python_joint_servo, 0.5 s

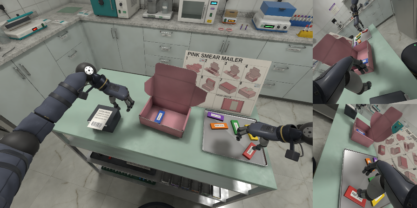R joints 60 91 -92 108 109 -28 -45, 405 -396 942, 0 0 -100, 73 69 0, 50, tips 15 14 124, 24 80 126, 7 80 126, -10 40 66, -21 39 60. L joints 49 33 -42 78 88 -86 -65, 552 157 999, -1 -5 -100, 7 100 -5, 30, tips 15 -24 124, 24 -69 125, 6 -69 125, -10 -40 66, -21 -39 59. Torso joints 807. Base. Head 0 49. Camera 128 0 1515, 66 0 -75, 0 -100 0
right.servo_j([1.043, 1.581, -1.607, 1.892, 1.902, -0.482, -0.793])
right.gripper.move(0.050)
right.move_thumb(0.015, 0.014, 0.124)
right.move_index(0.024, 0.080, 0.126)
right.move_middle(0.007, 0.080, 0.126)
right.move_ring(-0.010, 0.040, 0.066)
right.move_little(-0.021, 0.039, 0.060)
left.servo_j([0.863, 0.575, -0.728, 1.370, 1.544, -1.498, -1.128])
left.gripper.move(0.030)
left.move_thumb(0.015, -0.024, 0.124)
left.move_index(0.024, -0.069, 0.125)
left.move_middle(0.006, -0.069, 0.125)
left.move_ring(-0.010, -0.040, 0.066)
left.move_little(-0.021, -0.039, 0.059)
torso.move(0.807)
base.move(0.000, 0.000, 0.000)
head.move(0.002, 0.854)

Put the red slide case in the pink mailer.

right.servo_j([1.008, 1.630, -1.635, 1.839, 2.071, -0.452, -0.990])
right.move_thumb(0.016, 0.015, 0.124)
right.move_ring(-0.010, 0.040, 0.065)
left.servo_j([0.863, 0.575, -0.728, 1.371, 1.543, -1.498, -1.127])
left.move_thumb(0.015, -0.024, 0.125)
head.move(0.003, 0.852)
